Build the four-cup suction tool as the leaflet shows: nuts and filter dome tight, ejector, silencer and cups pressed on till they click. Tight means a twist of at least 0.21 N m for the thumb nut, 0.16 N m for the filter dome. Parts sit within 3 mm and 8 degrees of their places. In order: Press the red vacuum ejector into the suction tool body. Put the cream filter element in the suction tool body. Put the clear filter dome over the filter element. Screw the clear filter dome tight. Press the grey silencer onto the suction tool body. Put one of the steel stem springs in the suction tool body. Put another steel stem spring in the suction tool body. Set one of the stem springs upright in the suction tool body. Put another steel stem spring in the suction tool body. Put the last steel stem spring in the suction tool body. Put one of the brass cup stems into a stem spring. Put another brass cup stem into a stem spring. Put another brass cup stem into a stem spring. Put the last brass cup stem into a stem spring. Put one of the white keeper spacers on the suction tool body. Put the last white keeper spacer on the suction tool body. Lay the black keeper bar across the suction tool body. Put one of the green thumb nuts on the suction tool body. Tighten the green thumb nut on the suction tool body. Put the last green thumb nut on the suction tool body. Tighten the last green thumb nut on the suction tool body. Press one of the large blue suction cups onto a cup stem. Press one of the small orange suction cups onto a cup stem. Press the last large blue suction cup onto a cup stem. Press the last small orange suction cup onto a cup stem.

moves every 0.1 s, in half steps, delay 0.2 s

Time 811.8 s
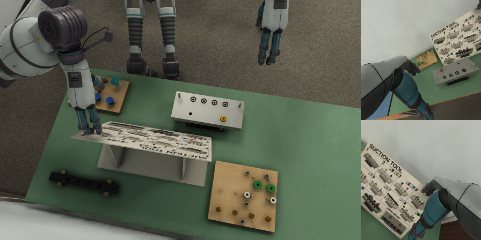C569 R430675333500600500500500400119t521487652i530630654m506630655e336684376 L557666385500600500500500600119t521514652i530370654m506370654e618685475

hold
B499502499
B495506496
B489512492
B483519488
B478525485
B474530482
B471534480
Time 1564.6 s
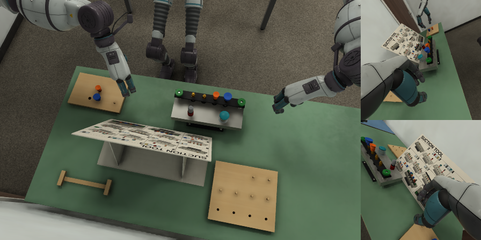C569 R439707371499600500535500406043t522527653i534589655m509590655e325659446 L585705346500600500597500524029t521467653i533418655m509417654e642665454

R438516495500466500500
R436516498502466500500
R436516498502464500500
R438514497500464500500e478516545
R440514497500464498500e481514540
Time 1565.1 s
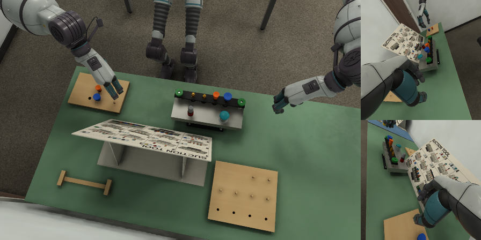C569 R423711370500600500562500422043t522527653i534589655m509590655e316665460 L585705346500600500597500524029t521467653i533418655m509417654e642666454

R447514498500468498500e486512533
R457518500502472500500
R469514500500480502500
R478516500
R484514501500496500500
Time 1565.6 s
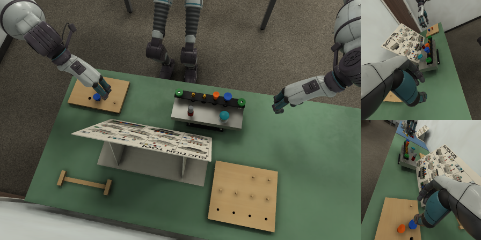C569 R411715370500600499580499440043t522527653i534589655m509590655e313668468 L585705346500600500597500524029t521467653i533418655m509417654e642665454

R486516501
R486518501
R486520501
R488520500
R488520502
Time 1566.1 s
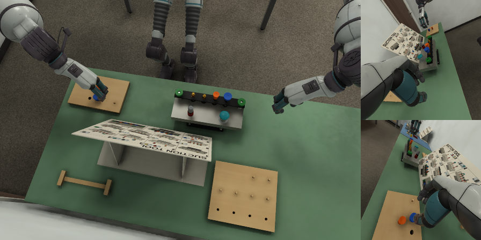C569 R407719370500600499581499442043t522527653i534589655m509590655e312671470 L585705346500600500597500524029t521467653i533418655m509417654e642665454

R488520502
R488522502
R490522502
R490520502
hold
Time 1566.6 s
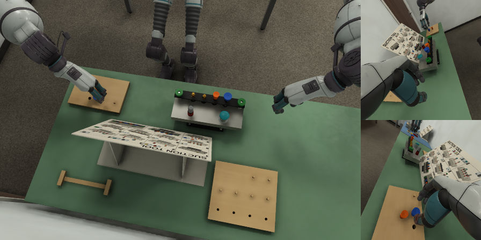C569 R405724371500600499581499442043t522527653i534589655m509590655e311673472 L585705346500600500597500524029t521467653i533418655m509417654e642665454

hold
R500500500
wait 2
R500504500
R500506502502500502500
R502512502
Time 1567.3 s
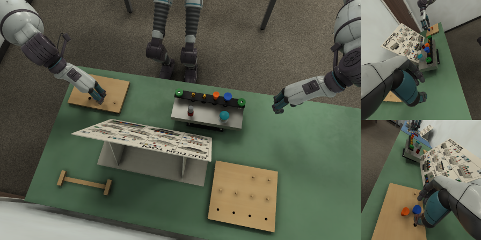C569 R404726371500600499581499442043t522527653i534589655m509590655e311673473 L585705346500600500597500524029t521467653i533418655m509417654e642665454

R502514502
R500516500
R498516500e498498502
R498516500
R500514500
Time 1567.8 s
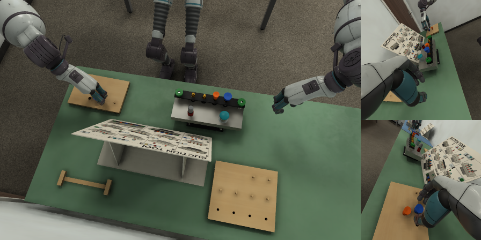C569 R404729371500600500581501442043t522527653i534589655m509590655e311674472 L585705346500600500597500524029t521467653i533418655m509417654e642665454

R500510500
R500508500
R500506500
R500504500
hold
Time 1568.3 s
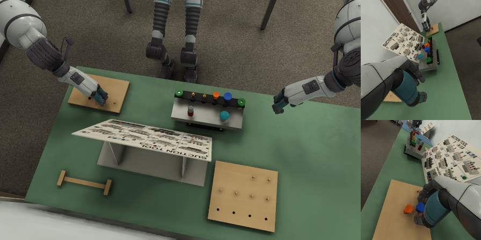C569 R404732371500600500581501442043t522527653i534589655m509590655e311675472 L585705346500600500597500524029t521467653i533418655m509417654e642665454

Rt500503500i500498500m500498500
Rt500506500i500494500m500495500
hold
Rt500505500i500494500m500495500
Rt500505500i500494500m500495500
Ri500494500m500495500
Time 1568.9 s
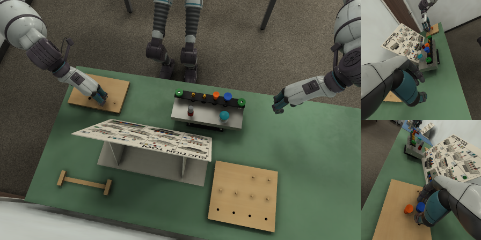C569 R404732371500600500581501442032t522532653i534584655m509585655e311675472 L585705346500600500597500524029t521467653i533418655m509417654e642665454

Rt499504500i500494500m500495500
Rt499505500i500494500m500495500
Rt500501500i500499500m500495500
Rt500503499i499498499m500499499
Rt501509497i499496498m500497498
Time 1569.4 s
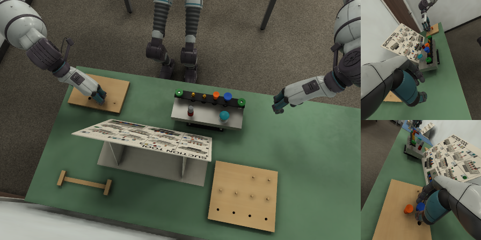C569 R404732371500600500581501442021t521536654i534577655m509579655e311675472 L585705346500600500597500524029t521467653i533418655m509417654e642665454

Rt501514496i499493498m500496497
Rt501511497i499495498m500496498
hold
Ri499494499m500495499
Ri499494499
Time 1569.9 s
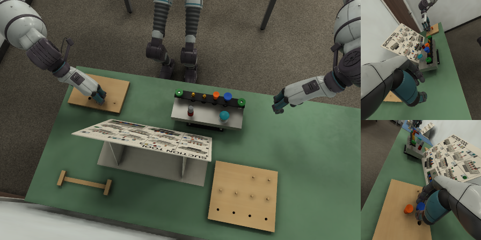C569 R404732371500600500581501442019t521538653i534576654m509578654e311675472 L585705346500600500597500524029t521467653i533418655m509417654e642665454

hold
Rt501511498m499495498
hold
Rt501511497m500494498
Ri499493498
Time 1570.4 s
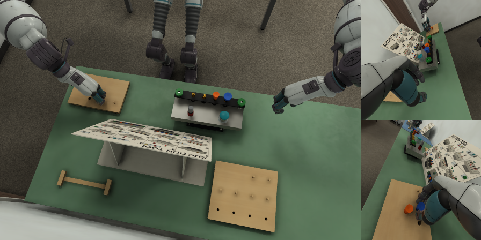C569 R404732371500600500581501442019t521538653i534576655m509578655e311675472 L585705346500600500597500524029t521467653i533418655m509417654e642665454

Rt501512497
Rt501512497
hold
R500492500t501513497
R502486500m499494497
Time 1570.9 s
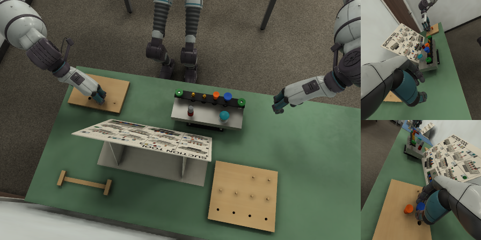C569 R404732371500600500581501442019t521538653i534576655m509578655e311675472 L585705346500600500597500524029t521467653i533418655m509417654e642665454

R502480500
R504478499
R506466501
R511454504
R520438507e502476491
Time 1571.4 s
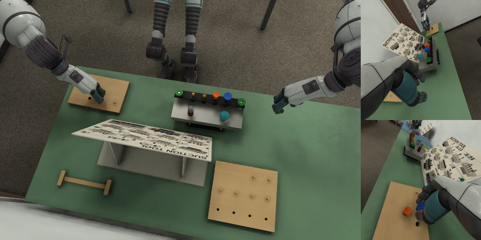C569 R405727371500600500581501442019t521538653i534576655m509578654e311673472 L585705346500600500597500524029t521467653i533418655m509417654e642665454

R528434507500504500500e506470487
R540444505500514500500
R547460503500528500500
R555478502500534500500
R559482501500536500500
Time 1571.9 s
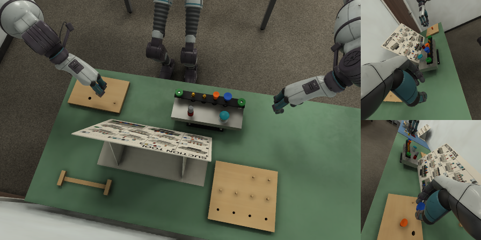C569 R412714373499600500575501434019t521538653i534576655m509578654e313667469 L585705347500600500597500524029t521467653i533418655m509417654e642665454

R563484498500536500500e519476458
R564484496498536500500e523474451
R564484494498536500500e527476446
R564484496500536500500e533478439
R562484496500536498500e539474438
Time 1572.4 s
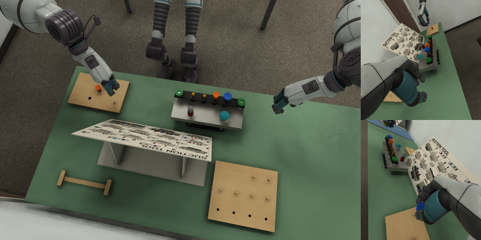C569 R428709372499600500551501414019t521538653i534576655m509578654e318662457 L585705346500600500597500524029t521467653i533418655m509417654e642666454

R565484498498534500500
R565480498498534500500
R563484500500536500500
R561482499500536500500
R560482497498536502500e568464428
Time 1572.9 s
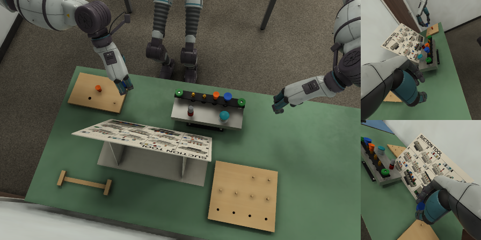C569 R443705371501600500522500403019t521538653i534576655m509578654e329656441 L585705346500600500597500524029t521467653i533418655m509417654e642666454

R562484496498536502500e574462427
R567486498500536502500e580460428
R569486497500534500500
R568490495500532500500
R574490492500522500500
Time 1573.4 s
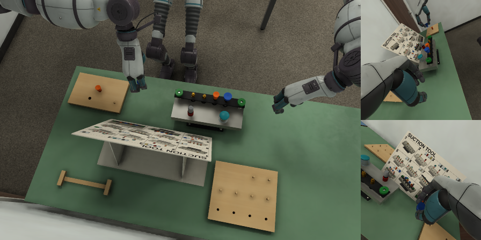C569 R459701371500600500491500400019t521538653i534576655m509578654e348647423 L585705347500600500597500524029t521467653i533418655m509417654e642665454

R581492489e587482445
R585496486e586482451
R586498484498500502500e585482455
R585500484
R583502484
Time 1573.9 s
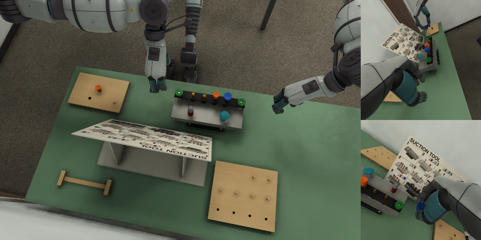C569 R479700368500600500481500402019t521538653i534576655m509578654e369643410 L585705346500600500597500524029t521467653i533418655m509417654e642665454

R581500485
R581500487e578494471
R583498484e579490475
R581498485e577496477
R569504487e564502482
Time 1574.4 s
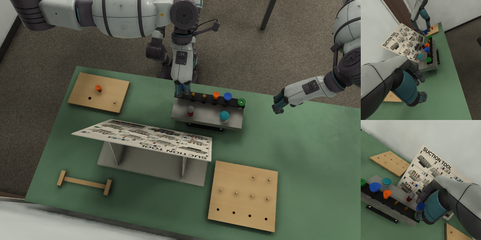C569 R500699364499600500481500402019t521538653i534576655m509578654e390642401 L584705346500600500597500524029t521467653i533418655m509417654e642665454

R551506490t501513496i498492497m500494498
R531506494
R518508497
R512510498
R510514498
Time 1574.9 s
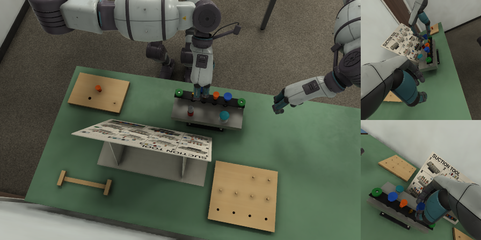C569 R512701362499600500481500402018t521538653i534576654m509578654e402643398 L585705346500600500597500524029t521467653i533418655m509417654e642665454

R508516499
R506514499
R504508499
hold
hold
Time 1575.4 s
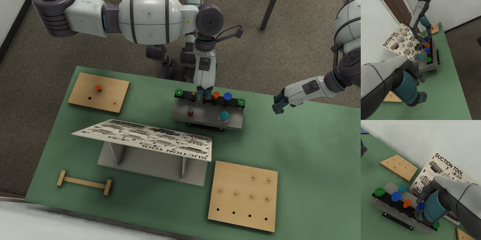C569 R514704361500600500481500402018t521538653i534576654m509578654e404645397 L585705346500600500597500524029t521467653i533418655m509417654e642665454

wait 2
R500502502502500500500
R502504502
R502504500502500500500
R502504500502500500500
R502504500
R502504500
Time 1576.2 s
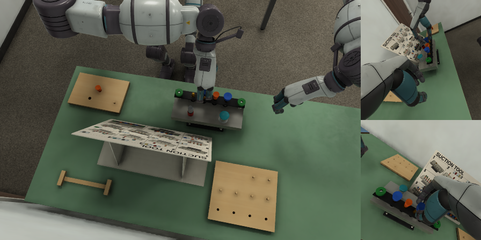C569 R514705361500600501481501402018t521538653i534576654m509578654e404645397 L585705346500600500597500524029t521467653i533418655m509417654e642665454

R500504500
hold
hold
hold
R500502500t503521494i498489497m500491497
